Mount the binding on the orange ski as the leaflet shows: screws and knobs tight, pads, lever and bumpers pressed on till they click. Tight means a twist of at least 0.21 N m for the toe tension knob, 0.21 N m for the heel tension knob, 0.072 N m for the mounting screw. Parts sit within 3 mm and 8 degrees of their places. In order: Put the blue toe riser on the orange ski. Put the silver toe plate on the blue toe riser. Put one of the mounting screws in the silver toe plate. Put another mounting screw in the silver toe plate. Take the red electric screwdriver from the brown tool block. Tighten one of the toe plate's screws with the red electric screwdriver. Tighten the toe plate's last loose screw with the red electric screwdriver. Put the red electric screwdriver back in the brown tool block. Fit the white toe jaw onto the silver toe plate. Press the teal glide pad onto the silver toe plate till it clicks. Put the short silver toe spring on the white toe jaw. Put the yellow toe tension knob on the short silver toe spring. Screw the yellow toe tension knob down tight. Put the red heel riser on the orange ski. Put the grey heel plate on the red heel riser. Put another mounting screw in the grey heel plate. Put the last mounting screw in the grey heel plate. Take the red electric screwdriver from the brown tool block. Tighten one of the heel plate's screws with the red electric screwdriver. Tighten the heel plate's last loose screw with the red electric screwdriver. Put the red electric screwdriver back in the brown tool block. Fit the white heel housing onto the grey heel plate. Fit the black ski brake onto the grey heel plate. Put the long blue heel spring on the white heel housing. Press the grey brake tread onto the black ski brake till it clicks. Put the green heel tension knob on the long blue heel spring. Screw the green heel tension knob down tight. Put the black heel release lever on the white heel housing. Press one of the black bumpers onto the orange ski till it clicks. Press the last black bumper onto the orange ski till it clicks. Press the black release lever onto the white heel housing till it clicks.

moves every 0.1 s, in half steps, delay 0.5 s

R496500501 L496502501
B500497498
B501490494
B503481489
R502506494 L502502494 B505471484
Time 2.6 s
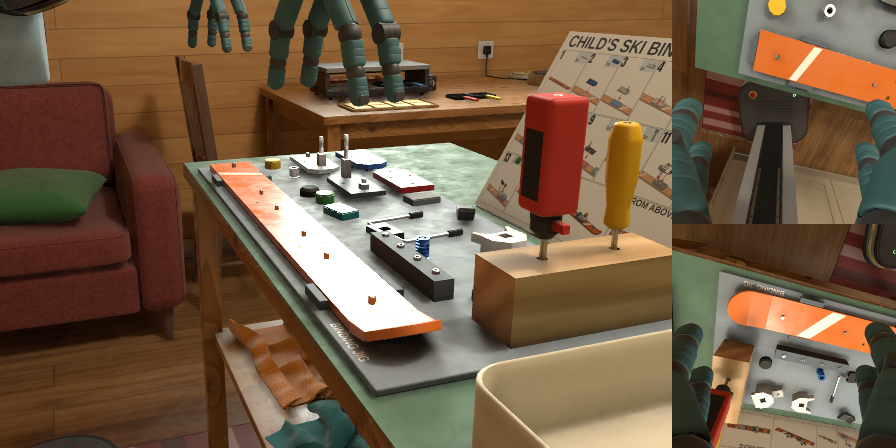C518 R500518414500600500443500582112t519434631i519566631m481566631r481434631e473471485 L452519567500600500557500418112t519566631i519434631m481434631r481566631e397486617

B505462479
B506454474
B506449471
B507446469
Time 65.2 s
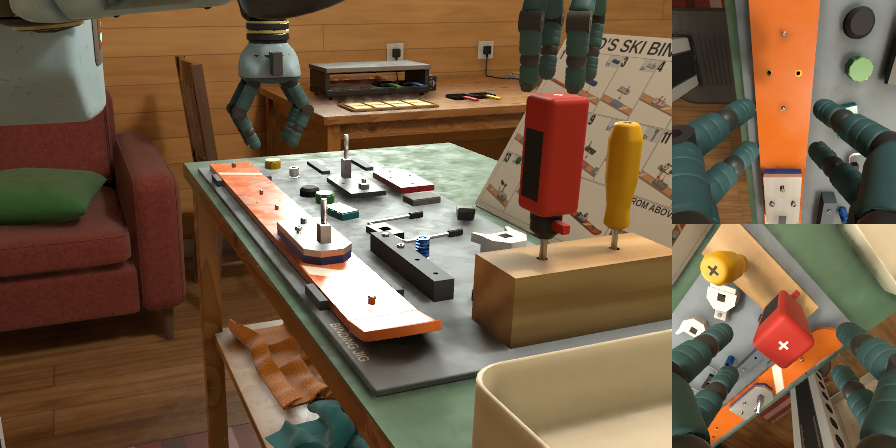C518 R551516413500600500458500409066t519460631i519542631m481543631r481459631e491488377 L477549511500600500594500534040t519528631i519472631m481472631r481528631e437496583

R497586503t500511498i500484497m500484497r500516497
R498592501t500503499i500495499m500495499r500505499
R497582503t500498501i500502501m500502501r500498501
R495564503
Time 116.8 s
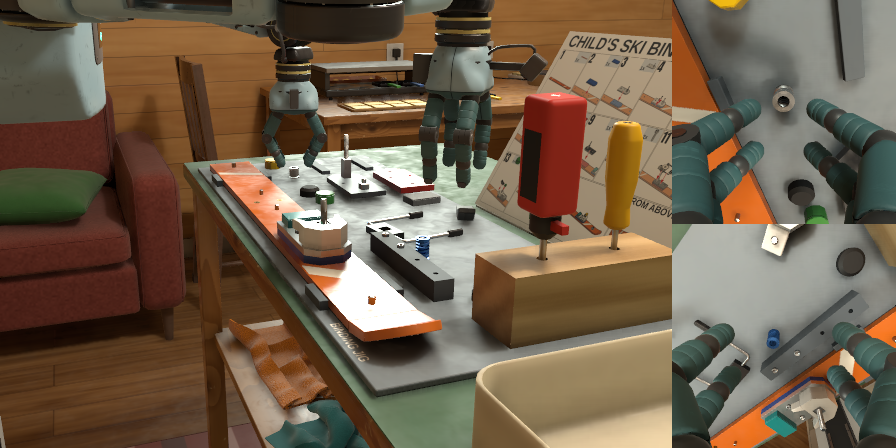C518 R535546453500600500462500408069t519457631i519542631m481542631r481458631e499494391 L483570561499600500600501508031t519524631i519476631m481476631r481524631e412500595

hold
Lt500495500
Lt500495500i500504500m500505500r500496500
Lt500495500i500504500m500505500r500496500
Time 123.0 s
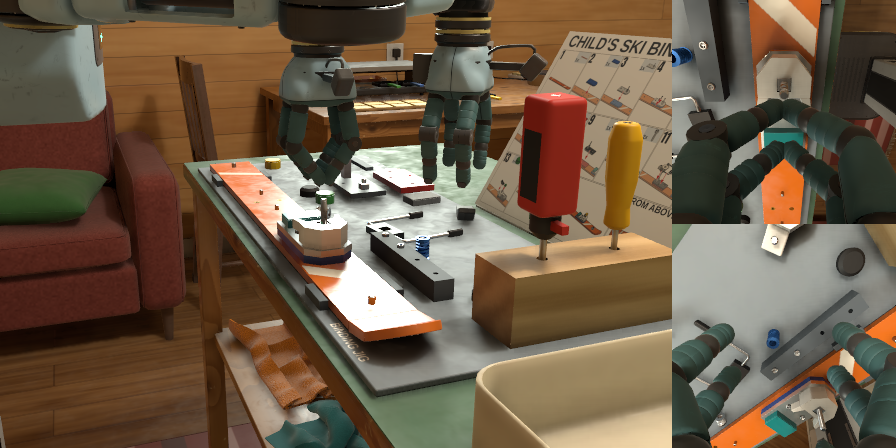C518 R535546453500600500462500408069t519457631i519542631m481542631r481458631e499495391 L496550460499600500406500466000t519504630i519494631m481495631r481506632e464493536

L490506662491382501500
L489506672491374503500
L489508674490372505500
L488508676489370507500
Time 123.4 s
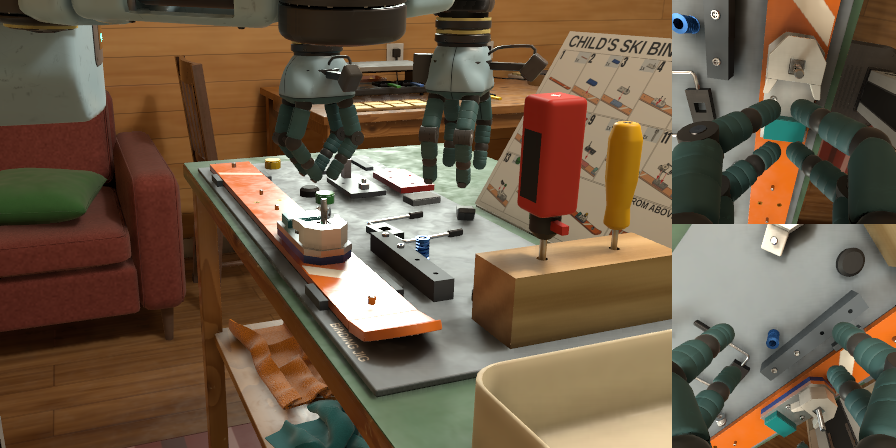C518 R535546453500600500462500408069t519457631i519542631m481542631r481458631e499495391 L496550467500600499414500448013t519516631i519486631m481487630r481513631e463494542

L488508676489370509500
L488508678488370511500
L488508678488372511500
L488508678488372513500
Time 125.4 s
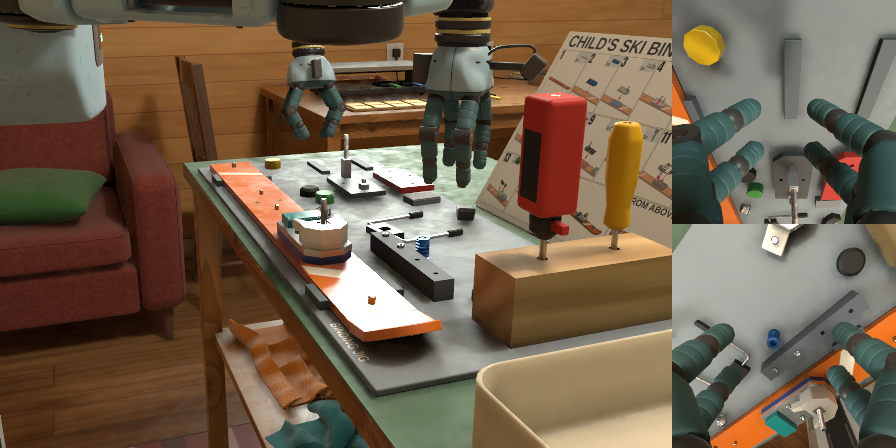C518 R535546453500600500462500408069t519457631i519542631m481542631r481458631e499495390 L491561580507598480594500533032t519524631i519476631m481476631r481524631e409499595

R485506521499502498500t500512500i500489500m500488500r500512500
R469512541498502493500t500512500i500489500m500488500r500512500
R447522572495504490500t500512500i500488500m500488500r500512500
R429530597494506486500t500504499i500494499m500494499r500506499
R416536619492506485500t500514496i500478494m500478494r500522494
R407540628493506483500t500505499i500492498m500493499r500507499
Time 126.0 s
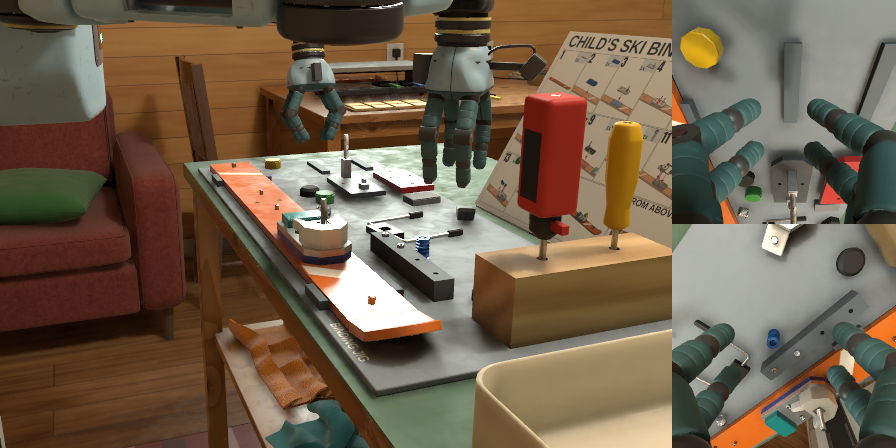C518 R535546453500600500462500408068t519458631i519542631m481542631r481458631e499495391 L491561580507598480594500534032t519524631i519476631m481476631r481524631e409499595

R403542632493508483500t500515497i500478493m500479494r500521494
R403542632493508481500t500495503i500507503m500507503r500492503 L498502501
R405540628493508481500t500494502i500508503
R408538623493506483500
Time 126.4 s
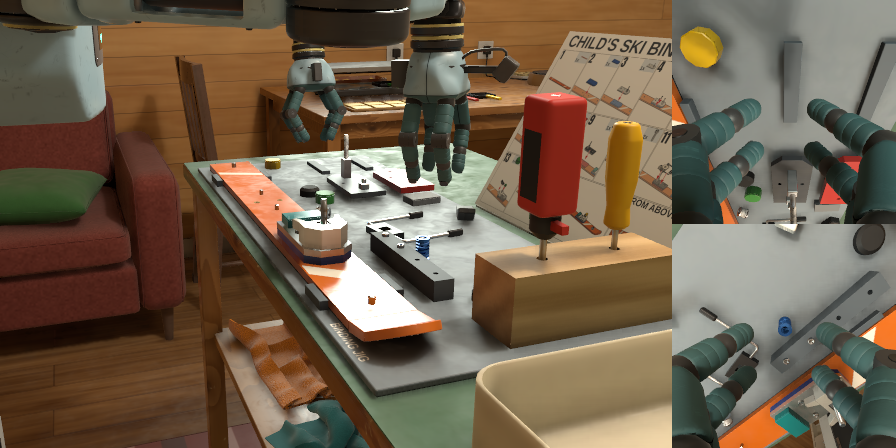C518 R528550464505600497459499409041t519472631i519529631m481528631r481472631e502496400 L491561580507598481594500534032t519524631i519476631m481476631r481524631e409499595

R423532602496504486500
R442526581497504489500t500499500r500498500
R464516550
Ri500501500m500501500
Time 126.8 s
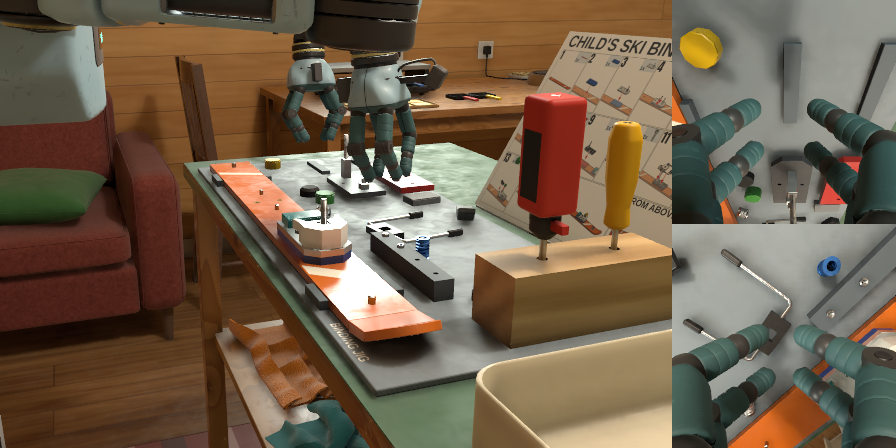C518 R516555481513599492456499410015t519483629i519513627m481514627r481486628e504499415 L491561580507598480594500534032t519524631i519476631m481476631r481524631e409499595

hold
hold
hold
hold
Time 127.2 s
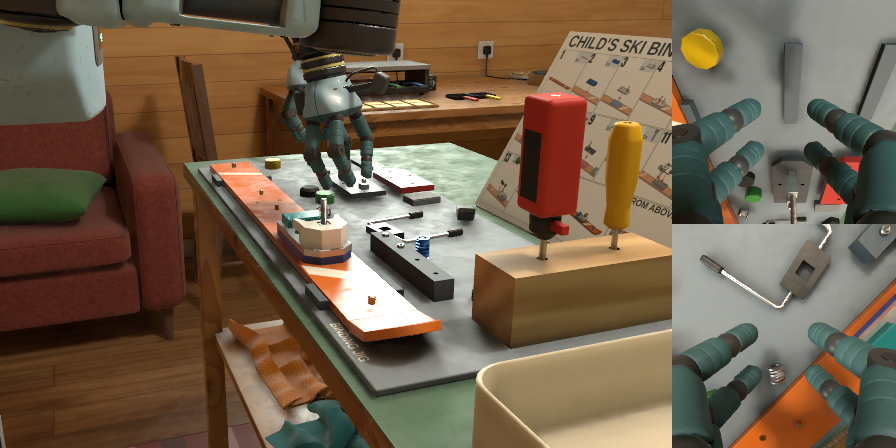C518 R504560498521597488453499412035t519474631i519525631m481525631r481474631e501501434 L491561580507598480594500534032t519524631i519476631m481476631r481524631e409499595

R499512504500494500500t500505500i500495500m500495500r500505500
R500520506500488500500
R500528506500482500500t500505500i500495500m500495500
R500530506500480500500t500505500i500495500m500495500r500505500
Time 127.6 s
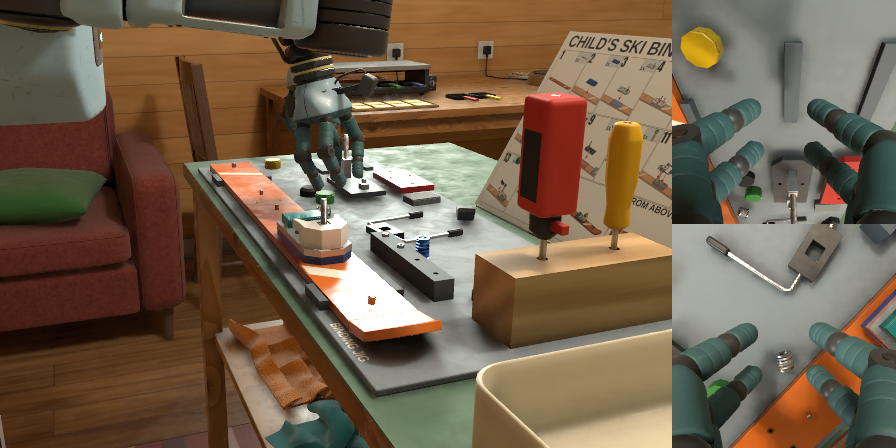C518 R501561501523597488453500412036t519474631i519526631m481526631r481474631e500502438 L491561580507598480594500534032t519524631i519476631m481476631r481524631e409499595

R500530506500480500500t500505500i500495500m500495500r500504500
R500530506500482500500t500505500i500495500m500495500r500504500
R498528506501486498500t500505500i500495500m500495500r500504500
R499524504t500505500i500495500m500495500r500504500
R499516504t500505500i500495500m500495500r500504500
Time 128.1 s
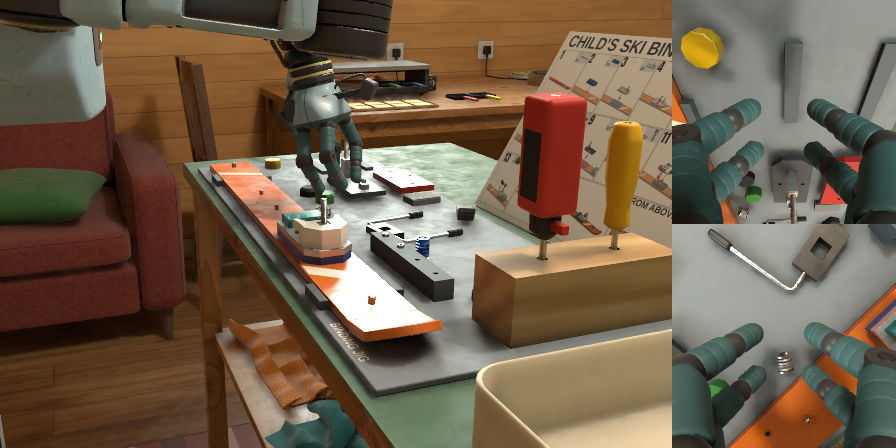C518 R502564501523597489458500409026t519479631i519521631m481521631r481479631e500503438 L491561580507598480594500534032t519524631i519476631m481476631r481524631e409499595

Rt500505500i500495500m500495500r500504500
R506506502t500505500i500495500m500495500r500504500
R511504499t500505500i500495500m500495500r500504500
R516504496t500505500i500495500m500495500r500504500
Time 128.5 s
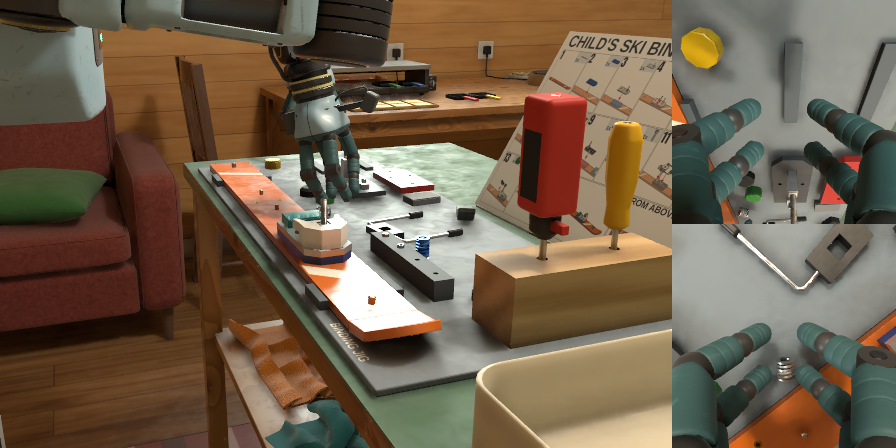C518 R502567502524597491466500406016t519484631i519516631m481516631r481483631e500504437 L491561580507598480594500534032t519524631i519476631m481476631r481524631e409499595

R518504497t500504500i500495500m500495500r500504500
R518506497i500496500m500496500r500504500
R518506497t500503499i500494498m500495498r500504499
R513496498t500514493i500480489m500481490r500518491
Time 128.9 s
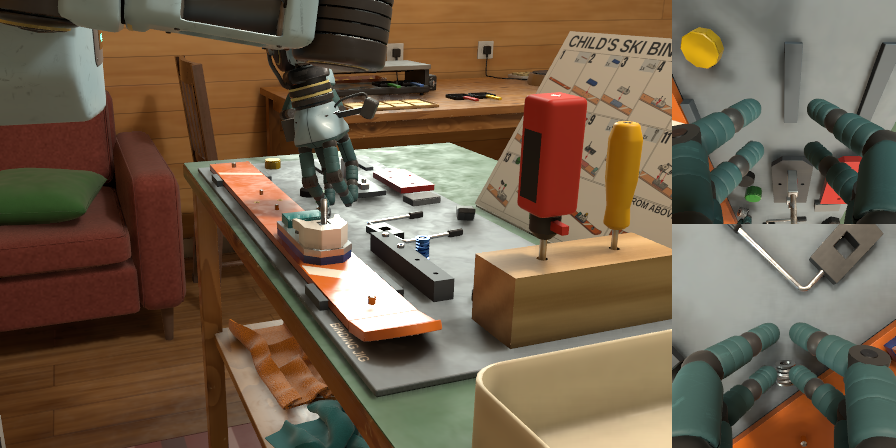C518 R502569502525597492468500405005t519490631i519511631m481511631r481487631e500505437 L491561580507598480594500534032t519524631i519476631m481476631r481524631e409499595

R511484499t500518490i500473483m500475484r500525485
R506468502t500510494i500483490m500485491r500515491
R504460501t500493499i500503497m500505498r500497498
R503456503t500482501i500516500m500519501r500484501
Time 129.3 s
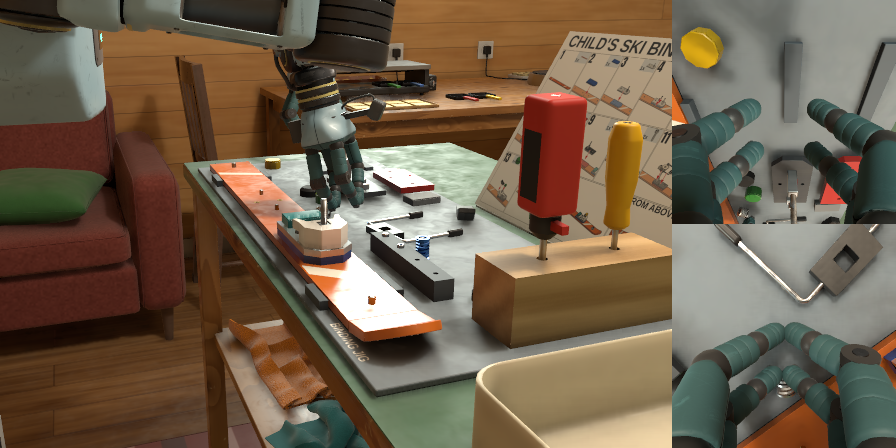C518 R504569501525597492468500405000t519494632i519508632m481506631r481491631e501505436 L491561580507598480594500534032t519524631i519476631m481476631r481524631e409499595

R503460503t500482501i500518500m500520501r500483501
R501472502t500486501
hold
hold
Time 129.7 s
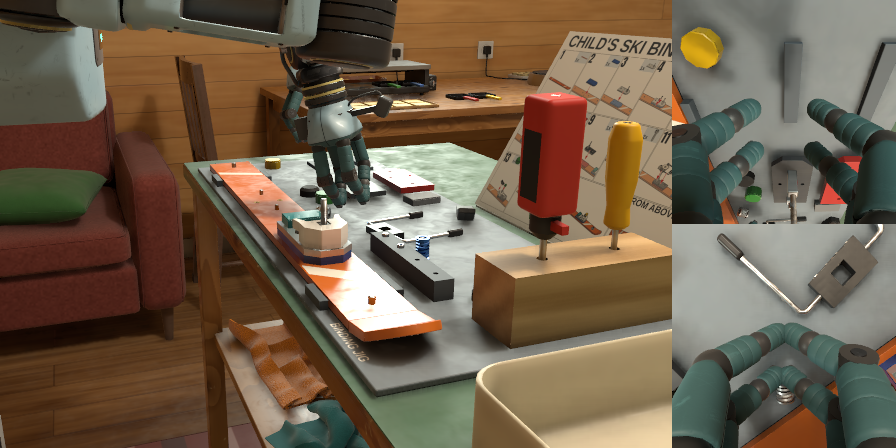C518 R506568500525597492468501405000t519496631i519506631m481504630r481493630e501504435 L491561580507598480594500534032t519524631i519476631m481476631r481524631e409499595

hold
hold
R492510506t500505500i500496500m500495500r500504500
R483520509
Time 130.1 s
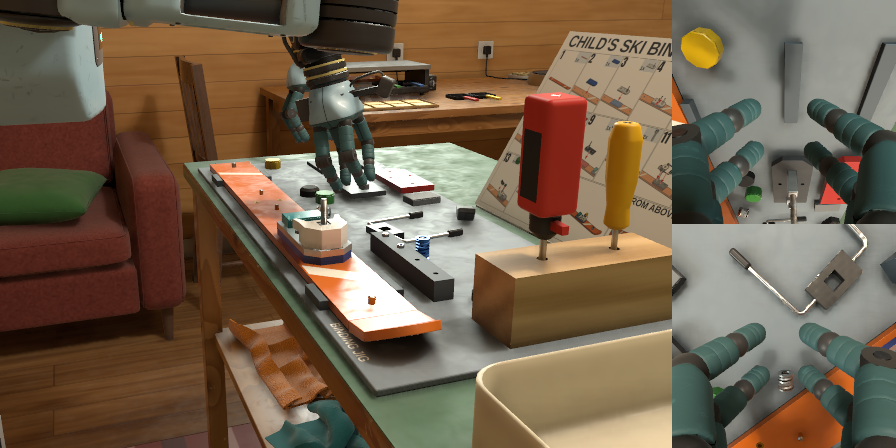C518 R507561500525597492468501405029t519477631i519522631m481522631r481478631e502500434 L491561580507598480594500534032t519524631i519476631m481476631r481524631e409499595

R476528511t500505500m500495500r500504500
R473532513500498500500t500505500i500496500m500495500r500504500
R476530511t500505500i500496500m500495500r500504500
R478530510t500505500m500495500r500504500
R485526508t500505500i500496500m500495500r500504500
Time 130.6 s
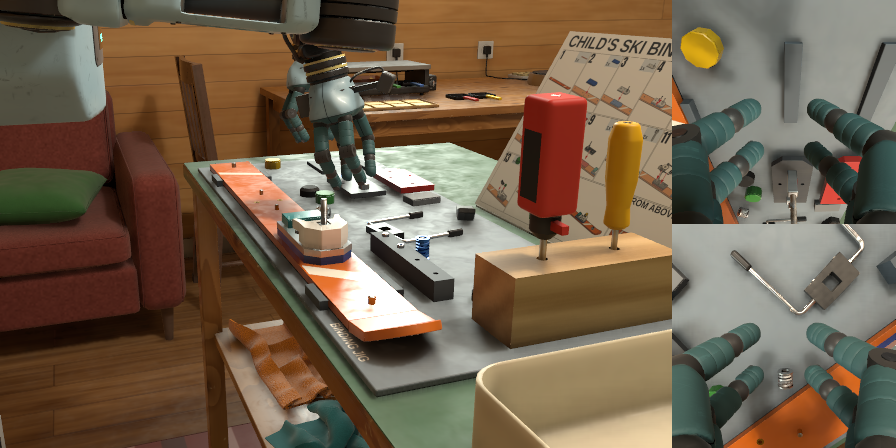C518 R507561500525597492468500405029t519478631i519522631m481523631r481477631e501501435 L491561580507598480594500534032t519524631i519476631m481476631r481524631e409499595

R492524506t500505500i500496500m500495500r500504500
R496522505t500505500m500495500r500504500
R497520503t500505500i500496500m500495500r500504500
Rt500505500i500496500m500495500r500504500
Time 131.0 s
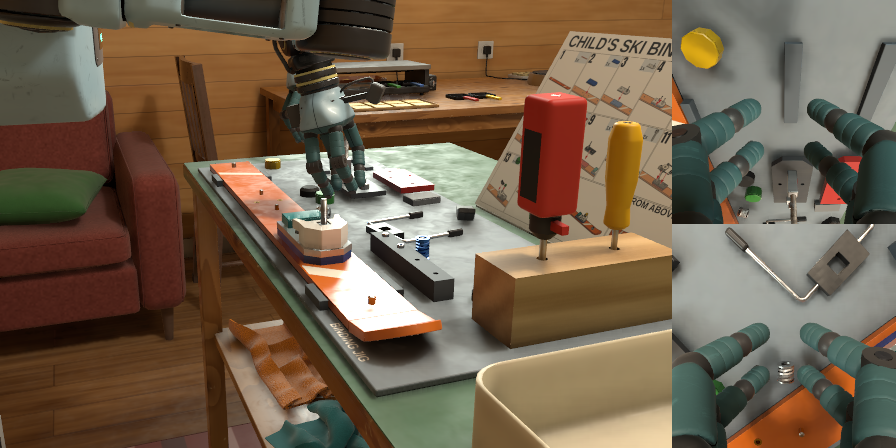C518 R503564501525597492468500405019t519483631i519519631m481517631r481481631e501503436 L491561580507598480594500534032t519524631i519476631m481476631r481524631e409499595

R499510502t500505500m500495500r500504500
Rt500504500i500496500m500495500r500504500
Ri500496501r500499501
Rm500500499
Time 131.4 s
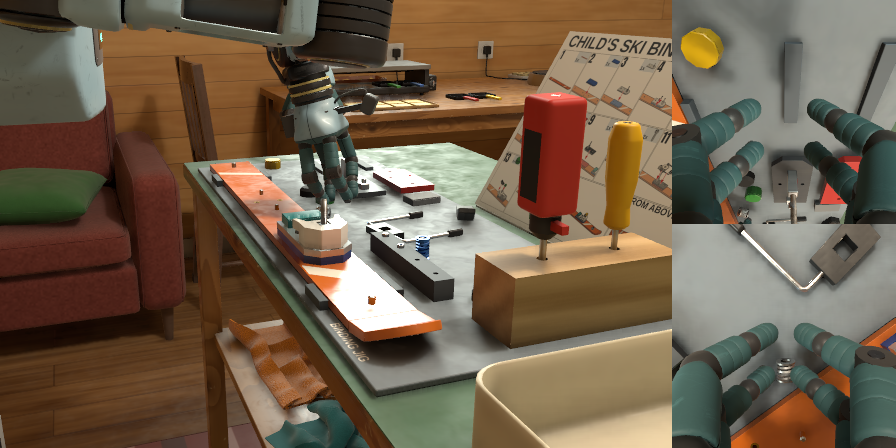C518 R502568502525597492468500405009t519489631i519514631m481512631r481486631e500504437 L491561580507598480594500534032t519524631i519476631m481476631r481524631e409499595

Ri500495500m500501500r500497500
Rt500504498i500495498m500495498r500505498
R503502503t500507497i500491496m500490496r500510496
R508502500
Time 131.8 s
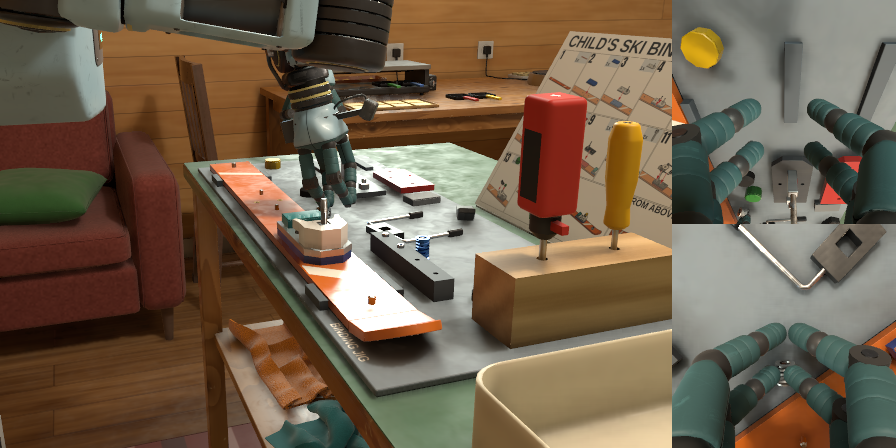C518 R501570502525597492469500405000t519495631i519511631m481507631r481490631e500505437 L491561580507598480594500534032t519524631i519476631m481476631r481524631e409499595

R513502500
R515504500
R513504500
R513506500
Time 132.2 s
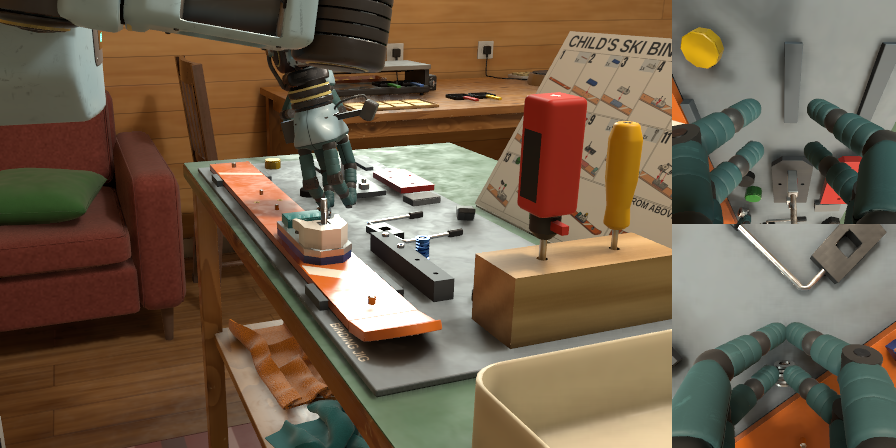C518 R502570502525597492469500405000t519495631i519508632m481506631r481490631e500505437 L491561580507598480594500534032t519524631i519476631m481476631r481524631e409499595

R513506500
R513506500
R510496501
R508482500t500505497i500493496m500493497
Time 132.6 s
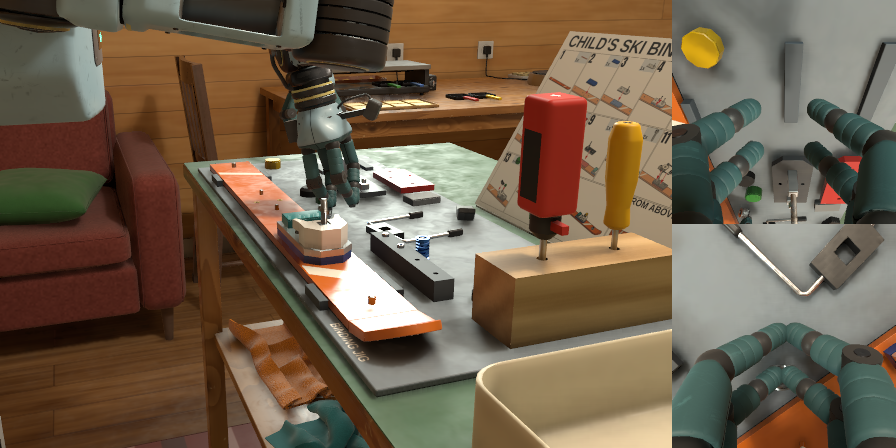C518 R503569501525597492469500405000t519496631i519508631m481505630r481492630e500505436 L491561580507598480594500534032t519524631i519476631m481476631r481524631e409499595

R506466502t500499499i500498498m500499499r500501499
R504458501t500488500i500508499m500511500r500491500
R502454501t500481500i500515500m500519501r500485501
R501458502t500482500i500515500r500485501
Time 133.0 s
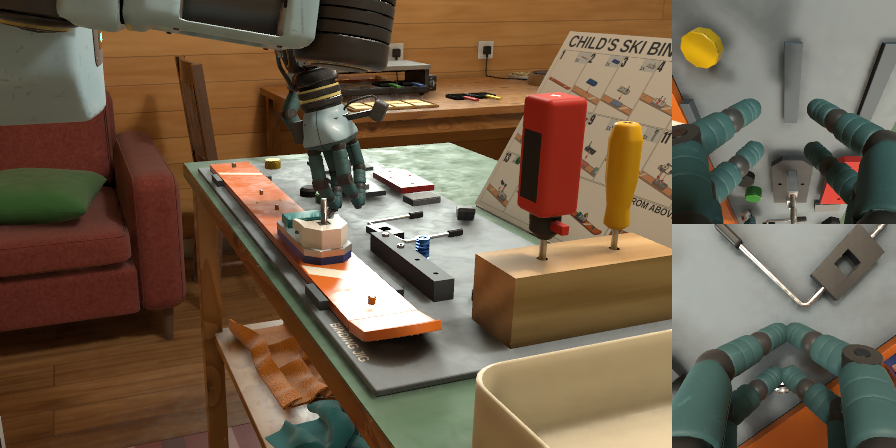C518 R505570500525597492469500405000t519496631i519508631m481504630r481492630e501505435 L491561580507598480594500534032t519524631i519476631m481476631r481524631e409499595

R501470502t500489500i500511501m500513501
Rm500506500
hold
Ri500501500
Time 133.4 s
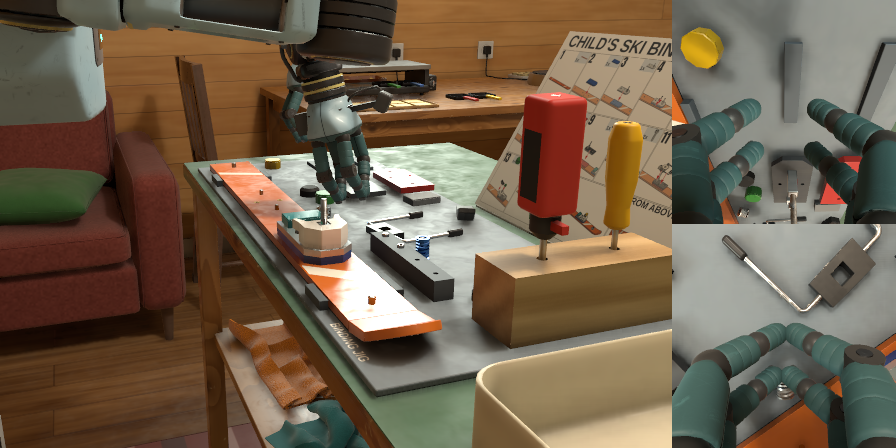C518 R506565500525597492468501405004t519490631i519510630m481508630r481489630e501502435 L491561580507598480594500534032t519524631i519476631m481476631r481524631e409499595

hold
hold
R494504505503500518500t500502499i500496499m500496499r500504499
R489506507510498536500t500506499i500490498m500490498r500509498
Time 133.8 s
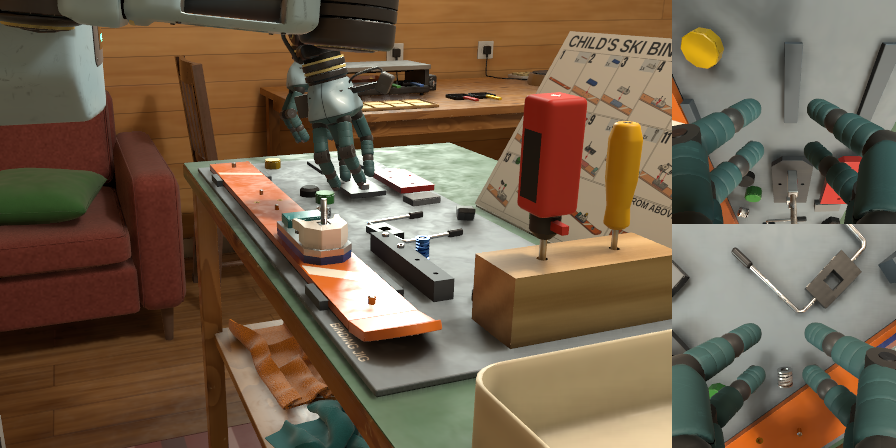C518 R507560500525597492469501405031t519476631i519523631m481523631r481477631e502500434 L491561580507598480594500534032t519524631i519476631m481476631r481524631e409499595

R485510508515498553500t500502499i500496499m500496499r500503499
R483510507519498560500t500505499i500492498m500492498r500508498
R483512509520498565500t500498501i500505501m500504501r500496501
R483512509519498567500m500505501
R482512511521498569500
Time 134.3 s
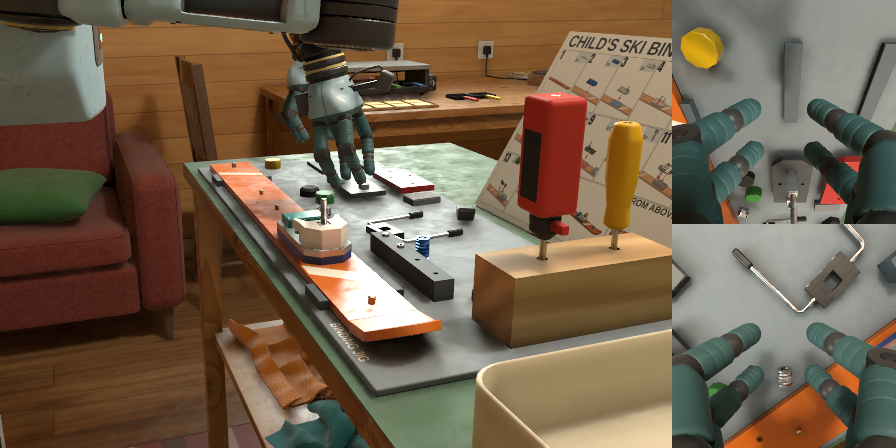C518 R506560500523597493469500405031t519476631i519524631m481524631r481476631e502500434 L491561580507598480594500534032t519524631i519476631m481476631r481524631e409499595

R480514511521500569500
R480514511521500567500t500499500
R481516509521500567500
R481518509521500567500
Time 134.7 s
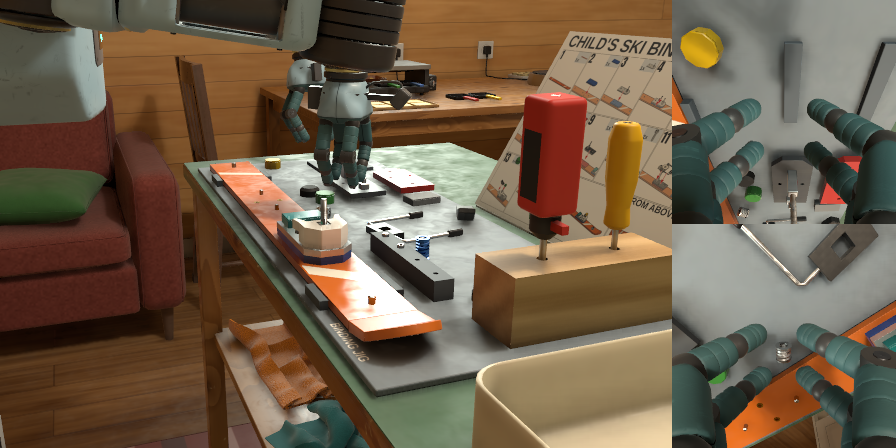C518 R503561501490599502470499405022t519480630i519518630m481518630r481482630e502506429 L491561580507598480594500534032t519524631i519476631m481476631r481524631e409499595

R481522509522500565500
R483532507518500551500
R488542507512500535500
R493542504
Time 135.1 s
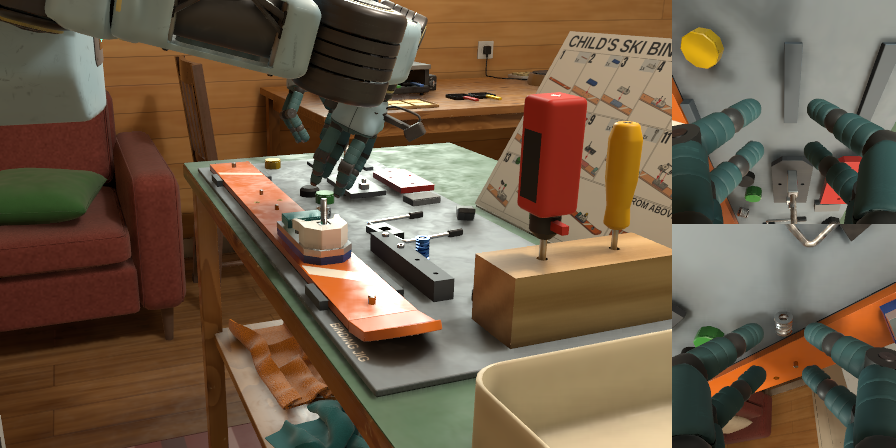C518 R500563502459590511471499404029t519478631i519522631m481522631r481478631e501512428 L491561580507598480594500534032t519524631i519476631m481476631r481524631e409499595

R495536503t500505500i500495500m500496500r500504500
R497524503
Rm500496500
Rt500505500i500495500m500496500r500504500
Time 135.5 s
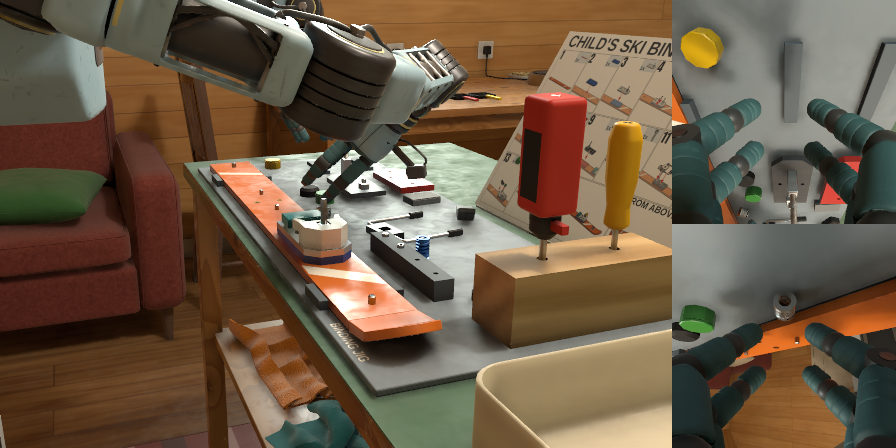C518 R496565504431569520472500404029t519477631i519523631m481522631r481478631e498519430 L491561580507598480594500534032t519524631i519476631m481476631r481524631e409499595

R499504502t500505500i500495500m500496500r500504500
Rt500505500m500496500r500504500
Rt500505500i500495500m500496500r500504500
Rt500499500i500499499m500496500r500504500
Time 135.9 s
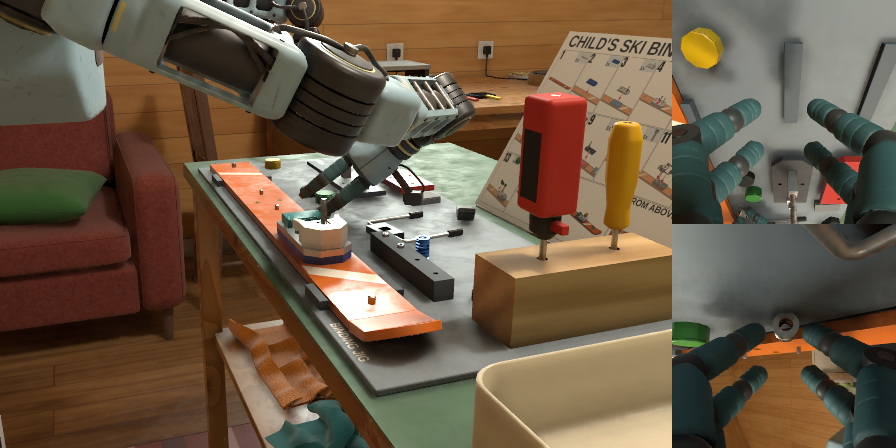C518 R495570504425563522472500404023t519481631i519520631m481520631r481480631e496523432 L491561580507598480594500534032t519524631i519476631m481476631r481524631e409499595

Rm500496500r500504500
Ri500499499m500496500r500504500
Rm500496501r500504501
Ri500499500m500496500r500504500
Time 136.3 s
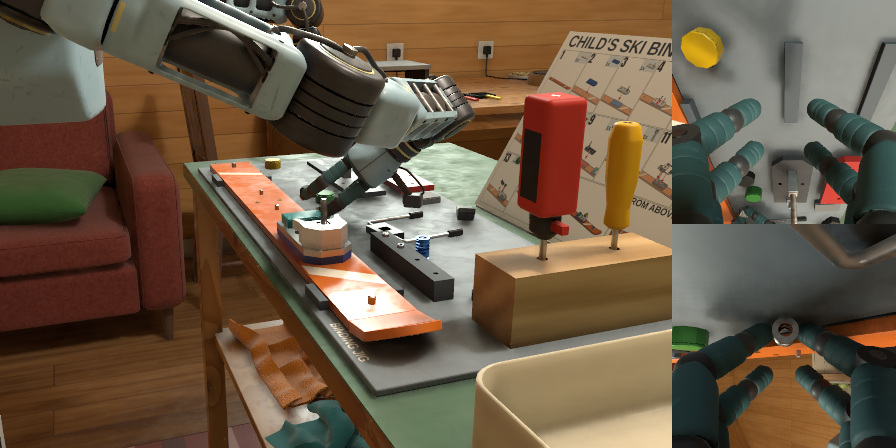C518 R495571504426563522472500404015t519486631i519517632m481516631r481484631e496523432 L491561580507598480594500534032t519524631i519476631m481476631r481524631e409499595

Rm500495500r500504500
Rm500494500r500505500
Rt500503499i500496499m500496499r500503499
Rt500507498i500490497m500492496r500509496
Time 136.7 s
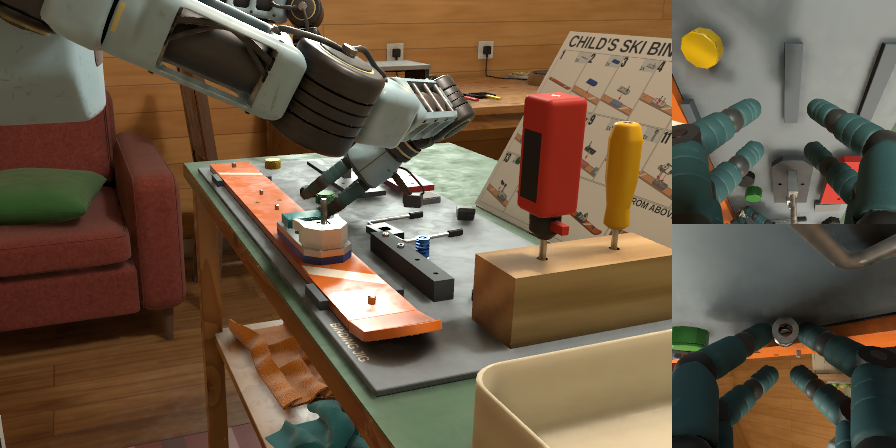C518 R495571504426563522471500404016t519485631i519517631m481511631r481489631e496523432 L491561580507598480594500534032t519524631i519476631m481476631r481524631e409499595

Rt500511496i500484494m500487492r500514492
Ri500483493m500486492r500514492
Rt500510496i500482492m500486492r500515492
R499502504i500482493m500486493r500514493
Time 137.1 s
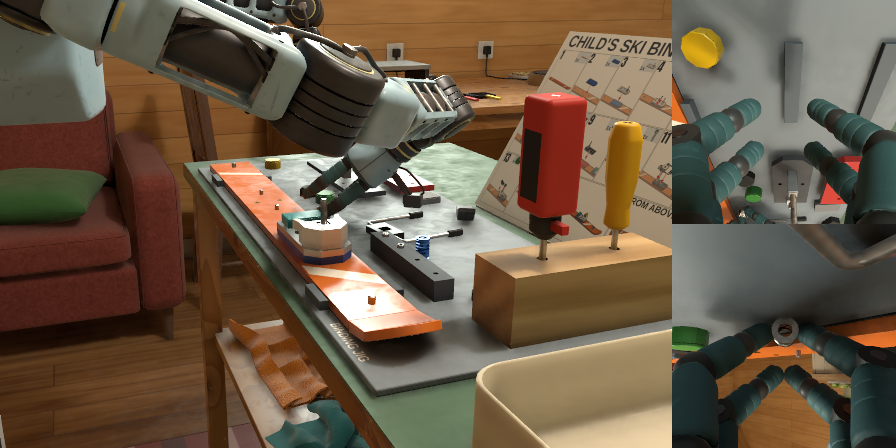C518 R495571504426563522471500404016t519485631i519517631m481507631r481493631e496523432 L491561580507598480594500534032t519524631i519476631m481476631r481524631e409499595

R499492504t500507497i500485494m500488494r500512494
R499482502498500493500t500504499i500491497m500493497r500507497
R504478501492500477500t500503499i500492498m500495498r500505498
R507484498488498459500
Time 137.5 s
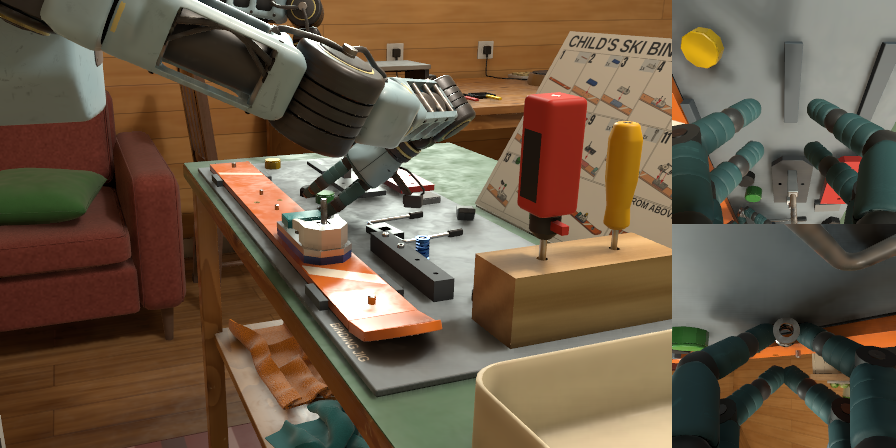C518 R495571504426563522471500404012t519488630i519516631m481505630r481494630e496523432 L491561580507598480594500534032t519524631i519476631m481476631r481524631e409499595

R509490499484498443500
R511498499482500436500t500506498i500490496m500492496r500508496
R513500500481500432500t500507498i500489496m500491496r500509496
R513502498481500432500t500508497i500487495m500489495r500511495
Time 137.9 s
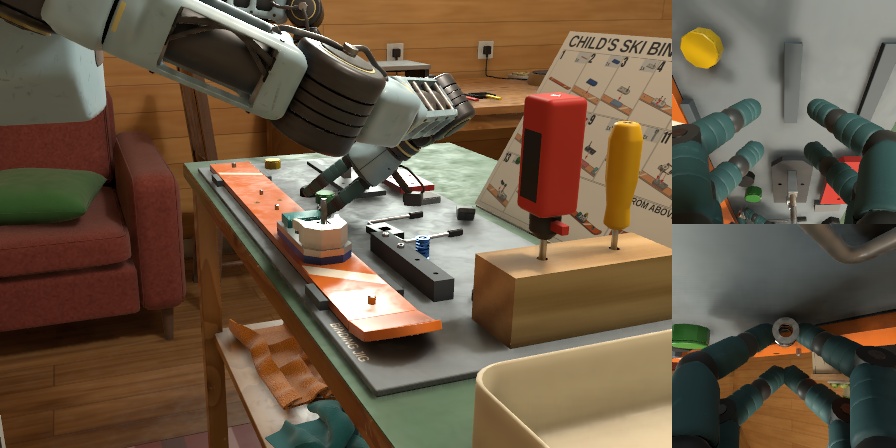C518 R496570504426564522471500404012t519487630i519515631m481505630r481494630e496522432 L491561580507598480594500534032t519524631i519476631m481476631r481524631e409499595

R513502498481500432500t500509497i500486494m500488494r500512494
R511504499481500432500t500510496i500484493m500486493r500514493
R511504499482500430500
R510506501481500432500
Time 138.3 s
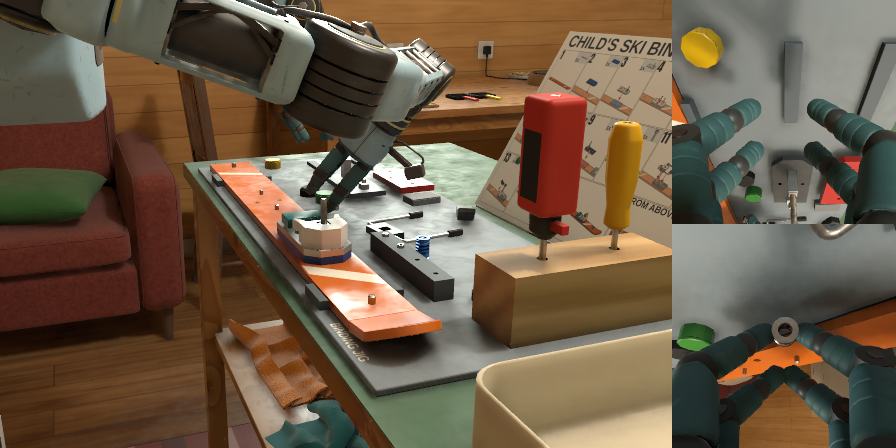C518 R497568503445582516472500404013t519487631i519515631m481506630r481494630e499517428 L491561580507598480594500534032t519524631i519476631m481476631r481524631e409499595

R508514500485500445500i500484493r500514493
R504522501488500463500
R502522501494500479500t500508497i500486494m500488494r500512494
Rt500505498i500491497m500493497r500507497
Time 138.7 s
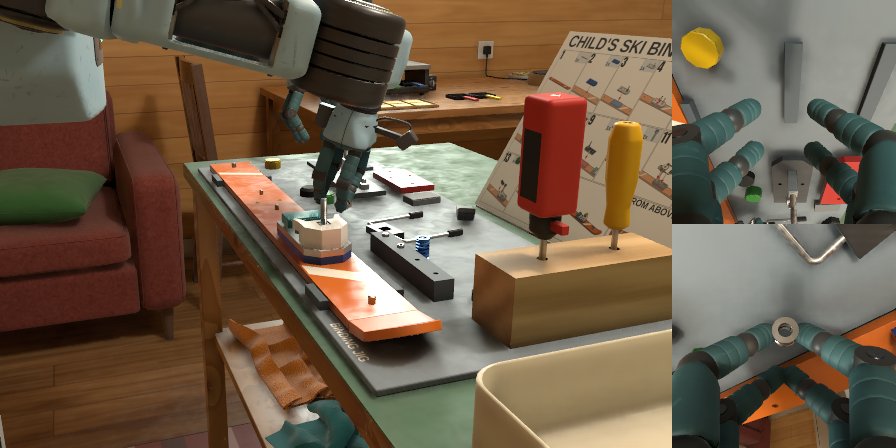C518 R500569502478597506472500404012t519487631i519515631m481505630r481494630e501511428 L491561580507598480594500534032t519524631i519476631m481476631r481524631e409499595

Rt500504499i500493498m500495498r500505498
hold
R499502504
Ri500492497m500494497r500506497
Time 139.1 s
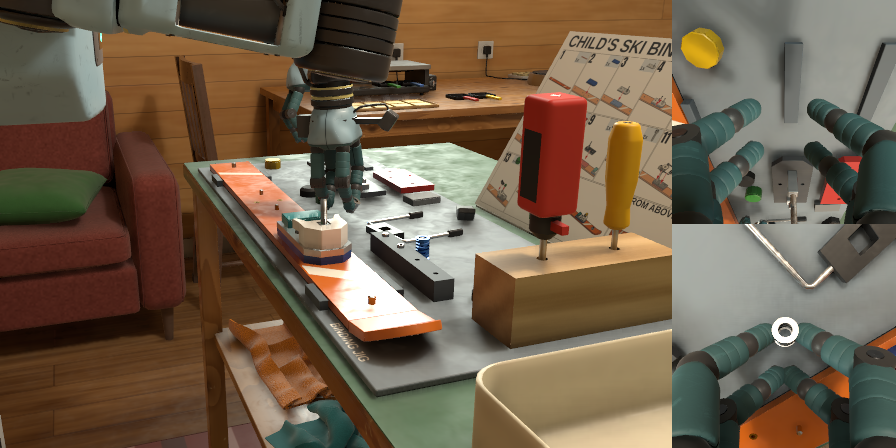C518 R503571502511599497471500404012t519487631i519515631m481505630r481494630e501507433 L491561580507598480594500534032t519524631i519476631m481476631r481524631e409499595

hold
R499504502
R499508502
R499512502
